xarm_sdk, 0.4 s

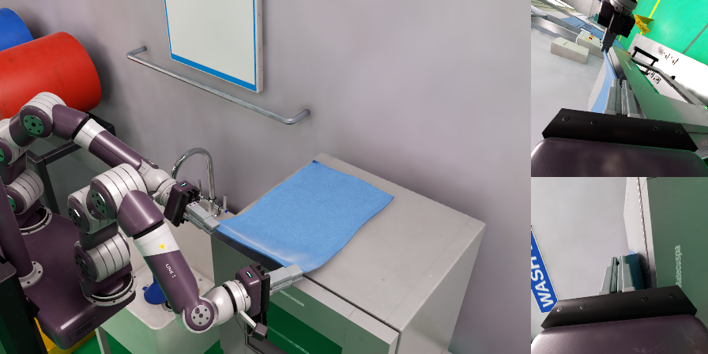R 246 -615 1480, 94 -33 -5, -5 1 -100, 3. L 244 -375 1475, 4 -97 -24, -28 22 -94, 3. Camera -392 -1087 2308, 61 53 -59, 65 -76 -1
right.set_servo_cartesian([245.6, -614.8, 1480.1, -92.7, -0.4, -109.2])
right.set_gripper_position(31)
left.set_servo_cartesian([243.6, -374.9, 1474.8, -104.3, -15.2, -173.8])
left.set_gripper_position(32)

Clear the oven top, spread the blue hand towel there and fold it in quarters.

right.set_servo_cartesian([246.4, -614.1, 1516.9, -97.8, -0.5, -108.7])
right.set_gripper_position(54)
left.set_servo_cartesian([243.0, -374.4, 1509.0, -105.3, -28.4, -169.6])
left.set_gripper_position(55)
